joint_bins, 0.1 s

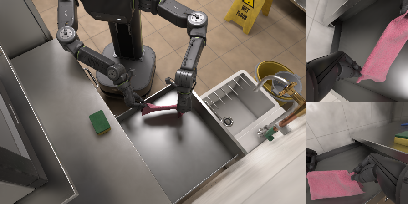R joints 84 -11 -91 59 -131 36 -72, 588 287 125, -1 78 -63, 100 0 -2, 0, tips 13 32 106, 19 41 105, 7 41 107, -8 36 47, -18 35 43. L joints 108 62 -109 73 87 -72 8, 565 469 124, -31 16 -94, -95 -3 31, 0, tips 12 -36 105, 22 -40 105, 4 -38 106, -8 -36 47, -18 -35 43. Torso joints 518. Camera 1042 416 1141, -42 -8 -90, -18 98 0

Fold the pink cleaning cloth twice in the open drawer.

128 128 128 129 126 128 130 0 128 128 128 128 128 128 128 128 128 128 128 128 128 128 128 128 128 128 128 128 128 129 0 128 128 128 128 128 128 128 128 128 128 128 128 128 128 128 128
